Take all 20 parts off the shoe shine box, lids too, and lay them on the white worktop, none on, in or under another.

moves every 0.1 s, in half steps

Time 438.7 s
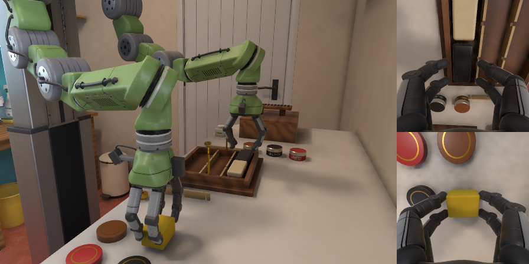C516 R480575361500600499531501595052t519467646i518534646m482534646r482467646e421514412 L533565448500600500405500532048t518532647i518468647m482468647r482532647e472508496

R496502502
R496502502
R499502503
R499502503
R498502501
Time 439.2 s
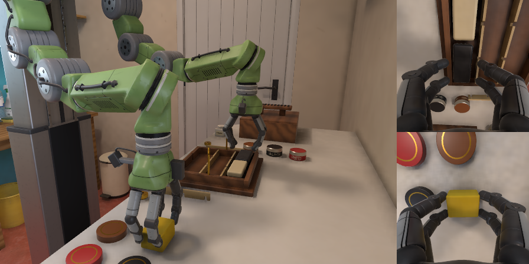C516 R480577361500600499531501595052t519467646i518534646m482534646r482467646e421514412 L533565448500600500405500532048t518532647i518468647m482468647r482532647e472508496

R498502501
R498502501
R499498503
hold
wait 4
R498498501
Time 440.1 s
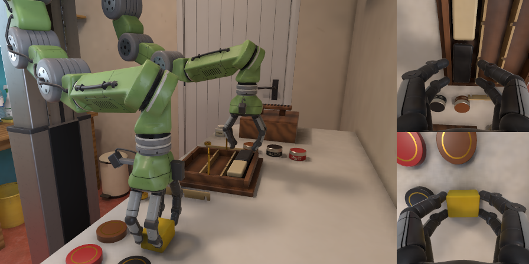C516 R480577361500600499531501595052t519467646i518534646m482534646r482467646e421514412 L533565448500600500405500532048t518532647i518468647m482468647r482532647e472508496

L497502503
L496508502
L499510503
L501510502
L501508502
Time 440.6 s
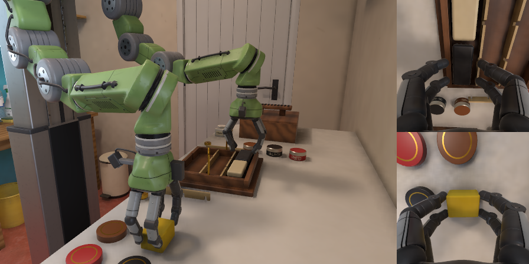C516 R480577361500600499531501595052t519467646i518534646m482534646r482467646e421514412 L533567448500600500405500532048t518532647i518468647m482468647r482532647e472509496

L499508503
L497508503
L497510503
Ri499490499m499490499r499510498 L497510503
L497510503
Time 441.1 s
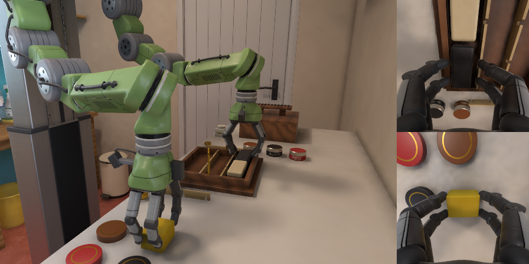C516 R480577361500600499531501595052t519467646i518535647m482534647r482467646e421514412 L533570448500600500405500532048t518532647i518468647m482468647r482532647e472510496

L496508502
L496504502
L497502503
L499504503
L499504503
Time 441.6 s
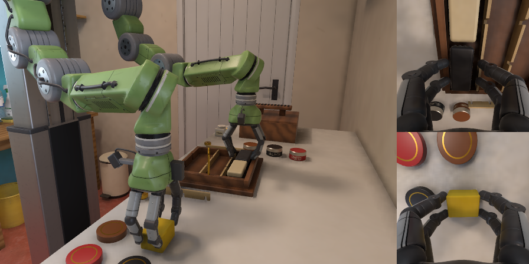C516 R480577361500600499531501595052t519467646i518535647m482534647r482467646e421514412 L533572448500600500405500532048t518532647i518468647m482468647r482532647e472511496

L499504503
L499502503
L499502503
L498504501
L499498503
hold
Li500499500
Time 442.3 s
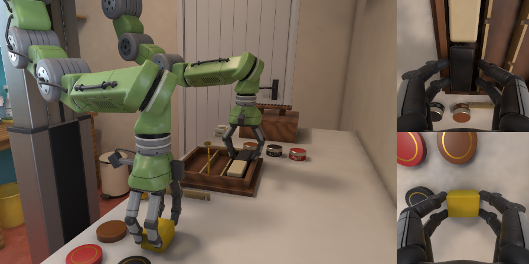C516 R480577361500600499531501595052t519467646i518535647m482534647r482467646e421514412 L533572448501600500405501532047t518532647i518468647m482468646r482532647e472511496

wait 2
Ri499490498m499490498r499510498
Ri499490498m499490498r499510498 Lt500498500i500501500m500501500r500498500
Ri499490498m499490498r499510498 L498498501t500495500i500505500m500505500r500494500
Ri499490498m499490498r499510498 Lt500495500
Ri499490498m499490498r499510498 Lt500495500i500505500m500505500r500494500
Ri499490498m499490498r499510498 Lt500495500i500505500m500505500r500494500
Ri499490498m499490498r499510498 Lt500499500i500501500m500499500r500499500
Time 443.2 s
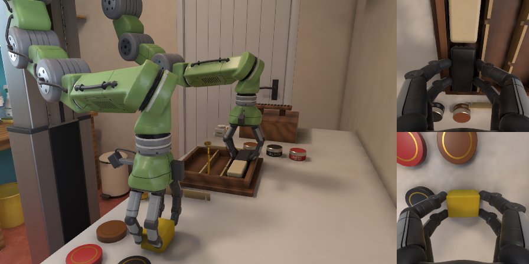C516 R480577361500600499531501595051t519467646i518534646m482534646r482467646e421514412 L533572448500600500405500532037t518526647i518473647m482472647r482526647e472511496

Ri499490499m499490499r499510498 Lt500497499i500505499m500505499r500494498
Ri499490499m499490499r499510498 Lt500493497i500511497m500511497r500489496
Ri499490498m499490498r499510498
Ri499490498m499490498r499510498 Lm500511497
Ri499490498m499490498r499510498
Ri499490498m499490498r499510498 Lt500494499
Ri499490498m499490498r499510498
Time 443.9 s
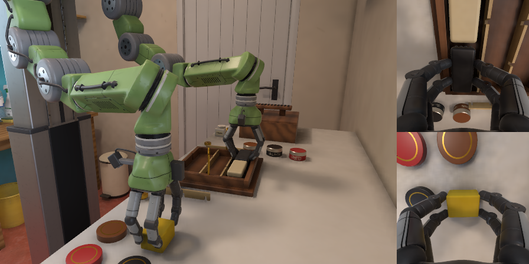C516 R480577361500600499531501595051t519467646i518534647m482534647r482467646e421514412 L533572448500600500405500532035t518525646i518474646m482473646r482525646e472511496

Rt500506499i499492499m499492499r499508499
Rt500503500i499497500m499497500r500504500 L497496503
Rt500499500i500501500m500501500r500499500 L499494503
Rt500499500i500501500m500501500r500499500 L499490503
Rt500498500i500501500m500501500r500498500 L499486503
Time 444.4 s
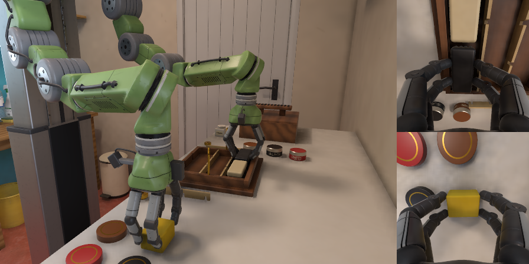C516 R480577361500600499531501595055t519466647i518536647m482536647r482465646e421514412 L533571448501600500405501532035t518525646i518474646m482473646r482525646e472510496

R499492503t500498500i500502500m500502500r500498500 L499484503
R499484503t500495500i500504500m500504500r500496500 L498480505
R499474503t500493500i500507500m500507500r500493500 L498476505
R498470505t500494500i500505500 L498472505
R498466505 L497470503
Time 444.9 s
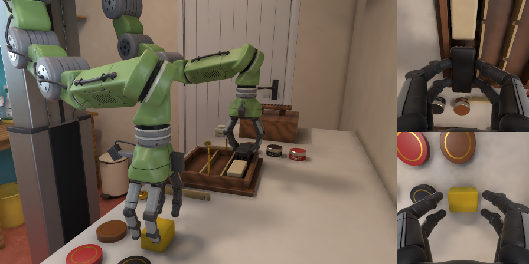C516 R480572361500600499531501595068t519458647i518542647m482542647r482459646e421513412 L533566448501600500405501532035t518525646i518474646m482473646r482525646e472509496

R498468505m500501500 L496472502
R499478503 L496482502
R499490503
L499498503
hold
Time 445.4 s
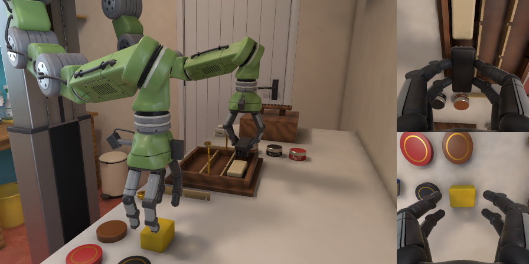C516 R480568361500600499531501595069t519457647i518542647m482543647r482458646e421512412 L533563448501600500405500532035t518525646i518474646m482473646r482525646e472508496

Rt500502500i500498500m500498500r500502500
R501484508500494500500t500507500i500493500m500493500r500507500 L500484506
R506464515500484500500t500503500i500498500m500498500r500502500 L503468512
R516444524500474500500t500504499i500493499m500493499r500507499 L509456527
R524430531500468500500t500503500i500497500m500497500r500503500 L516450543
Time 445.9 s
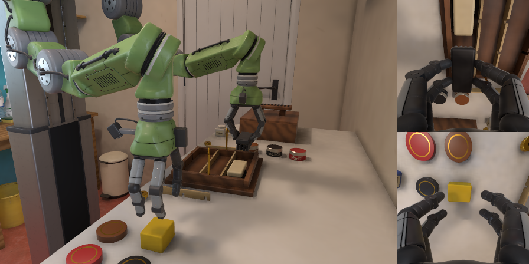C516 R482562364500600499521501598060t519462646i518538647m482538647r482462646e422509413 L534557451501600500405501532035t518525646i518474646m482473646r482525646e472506497

R530436537500464500500t500505500i500495500m500495500r500505500 L524462557
R535452542500464500500t500505500i500496500m500496500 L526482569
R536470546501464502500i500494500m500494500r500506500 L528496575
R538482549501464502500t500501500i500499500m500499500r500501500 L527500576
R538488551500464500500m500499500 L520502576
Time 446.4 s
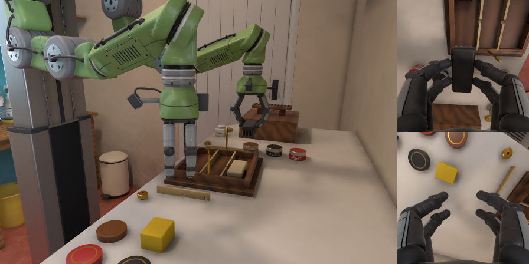C516 R491551375500600499488501599047t519468646i518531646m482531647r482469646e427502416 L541552468500600500405501532035t518525646i518474646m482473646r482525646e474505505

R538492551499464498500i500501500m500501500r500499500 L514502576e505514533
R538492551502462499500 L504506574
R538490551502462499500 L494510570
R540488551500464500500 L486510571
R539492553500464500500e526482515 L478512574
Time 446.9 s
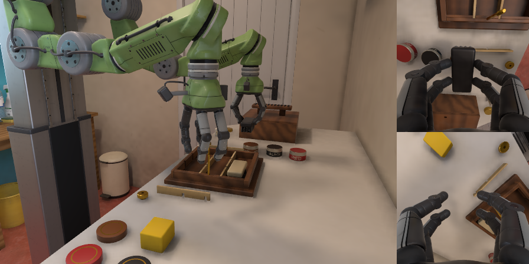C516 R502548388500600499455501589048t519468646i518532646m482532647r482468646e433500420 L542555487501600500405501532035t518525646i518474646m482473646r482525646e471510514

R539492553499464498500 L476512573e474524532
R537492554501464497500 L472512570r500491498
R536496557502464499500 L471514570
R540496559500464500500 L472514568
R539502564500464500500 L474528563
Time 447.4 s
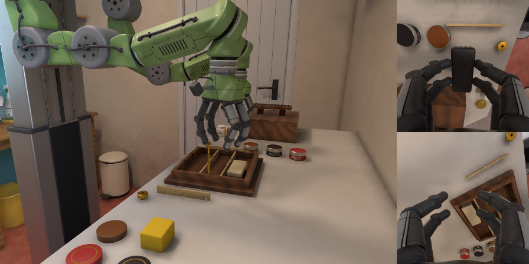C516 R513547403500600499428500569048t519468646i518532646m482532647r482468646e440496425 L535558506501600499405501532035t518525646i518474646m482474646r482525646e462516523

R538502567501464497500 L480542551
R537506569501464497500e525488524 L487550531e489516509
R535508570499464498500 L495550513
R531518561499466498500 L495542504
R525534550502470499500 L496532500
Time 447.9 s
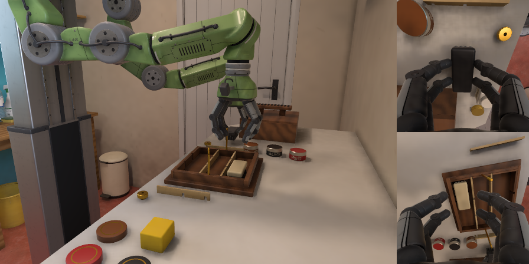C516 R523550421500600499409501542048t519468646i518532646m482532647r482468646e447494432 L532571514500600500405500532035t518525646i518474646m482474646r482525646e457521526

R513548531502480499500 L496516500
R502556514501490497500e503512503 L497504499500500500500e504514498
R497552503501496497500
R498540501499498498500 L497496499
R497522499
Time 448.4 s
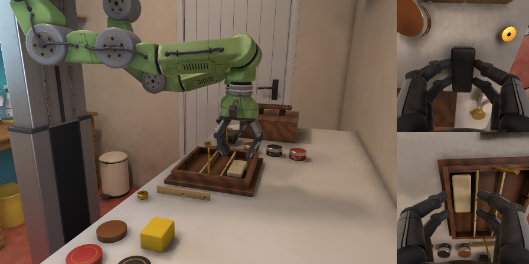C516 R525563426500600500405500532048t519468646i518532646m482532647r482468646e448497433 L532573514500600500405500532035t518525646i518474646m482474646r482525646e457524526

R496508500
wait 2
R497498499
hold
L497498497
L498498494
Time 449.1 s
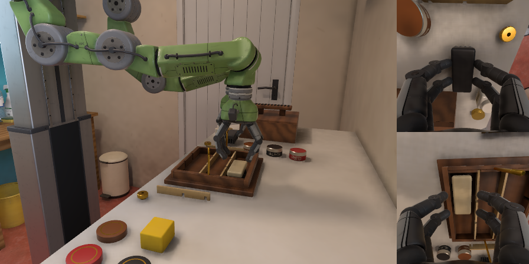C516 R525564426501600499405501532048t519468646i518532646m482532647r482468646e448498433 L532573514500600500405500532035t518525646i518474646m482474646r482525646e457524526

hold
hold
hold
L496500500
L496502502
L496504502
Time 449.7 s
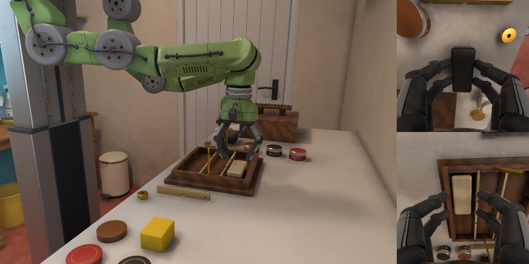C516 R525564426501600499405501532048t519468646i518532646m482532647r482468646e448498434 L532574513500600500405500532035t518525646i518474646m482474646r482525646e457524526

L496504500
L496504500
L497502499
L497502499
L497502497
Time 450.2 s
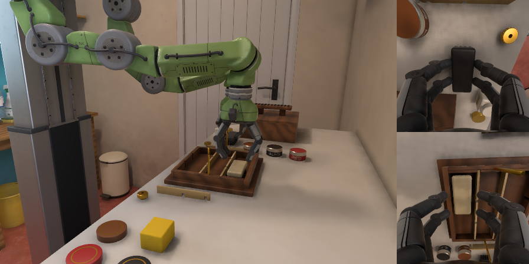C516 R525564426501600499405501532048t519468646i518532646m482532647r482468646e448498434 L532575513500600500405500532035t518525646i518474646m482474646r482525646e457524526

L497502497
L497502499
L496502500
L496502500
L497504499
